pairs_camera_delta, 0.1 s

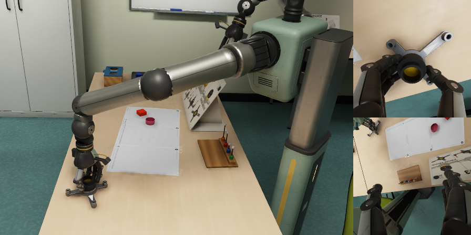R 209 -270 1553, -40 90 17, 5 -17 98, 126, tips 0 -75 145, 23 74 147, 0 74 147, -23 74 147. L -329 239 1288, -5 88 46, -37 41 -83, 55, tips 0 37 145, 23 -30 146, 0 -36 147, -23 -30 146. Base. Camera 1610, 6 -88 -46

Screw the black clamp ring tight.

R: position x=+0 y=+0 z=+0 | L: position x=+1 y=+0 z=+1 rotation rx=-1.7 ry=+24.4 rz=+12.7 grip=-15 thumb thumb_x=+0 thumb_y=-9 thumb_z=-1 index index_x=+0 index_y=-1 index_z=+0 middle middle_x=+0 middle_y=+9 middle_z=-1 ring ring_x=+0 ring_y=+1 ring_z=+0 | base forward=+0 left=+0 turn_left=+0.0
